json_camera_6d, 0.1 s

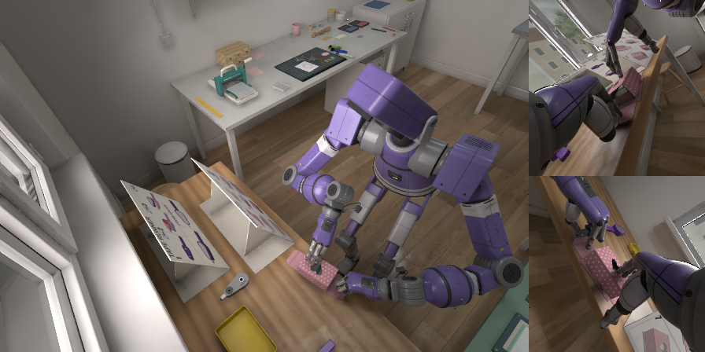R 193 258 1037, -20 67 71, -35 63 -69, 96, tips 15 -9 124, 21 102 125, 4 102 125, -13 103 121. L 258 380 978, -43 56 71, 85 52 11, 0, tips 21 -44 80, 17 -50 125, 6 -44 74, -10 -40 66. Base. Camera 1001, -9 -68 -73
{"right": {"position": [0.193, 0.258, 1.037], "rotation": [0.916, 0.385, -0.112, -0.349, 0.630, -0.694], "gripper": 0.096, "thumb": [0.015, -0.009, 0.124], "index": [0.021, 0.102, 0.125], "middle": [0.004, 0.102, 0.125], "ring": [-0.013, 0.103, 0.121]}, "left": {"position": [0.258, 0.380, 0.978], "rotation": [0.303, -0.647, 0.700, 0.849, 0.516, 0.109], "gripper": 0.000, "thumb": [0.021, -0.044, 0.080], "index": [0.017, -0.050, 0.125], "middle": [0.006, -0.044, 0.074], "ring": [-0.010, -0.040, 0.066]}, "base": [0.000, 0.000, 0.000]}

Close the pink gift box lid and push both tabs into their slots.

{"right": {"position": [0.192, 0.261, 1.038], "rotation": [0.916, 0.385, -0.112, -0.350, 0.631, -0.693], "gripper": 0.096, "thumb": [0.015, -0.008, 0.124], "index": [0.021, 0.101, 0.126], "middle": [0.004, 0.103, 0.125], "ring": [-0.013, 0.103, 0.121]}, "left": {"position": [0.257, 0.384, 0.984], "rotation": [0.306, -0.649, 0.697, 0.853, 0.511, 0.101], "gripper": 0.000, "thumb": [0.021, -0.044, 0.081], "index": [0.016, -0.056, 0.126], "middle": [0.006, -0.044, 0.074], "ring": [-0.010, -0.040, 0.067]}, "base": [0.000, 0.000, 0.000]}
